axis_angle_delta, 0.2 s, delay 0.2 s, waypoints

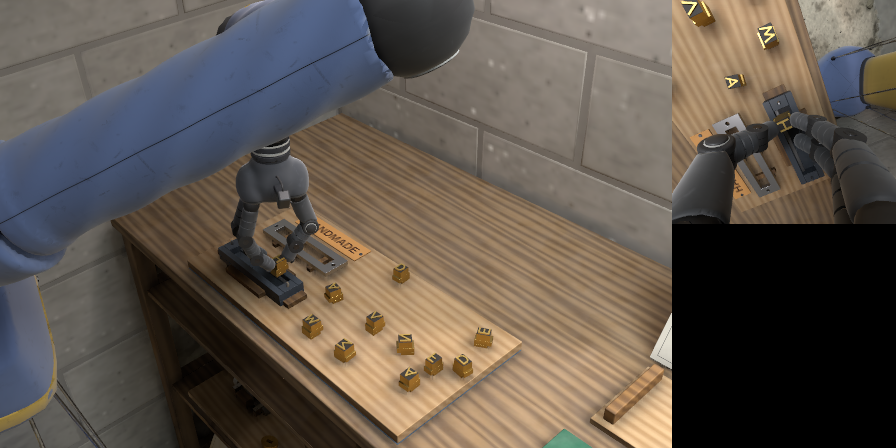R 538 -42 92, -6 -2 -100, -97 22 6, 17, tips 0 -18 177, 15 17 179, -15 25 178. Camera 226 -997 829, 33 75 -57, 90 -44 -6

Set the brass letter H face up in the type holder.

position: -0.1 0.1 -0.4; rotation: 0.06 0.73 0.68 0.8; gripper: 0.3; thumb: 0.0 0.5 -0.2; index: 0.0 -0.6 -0.2; middle: 0.0 0.0 0.0
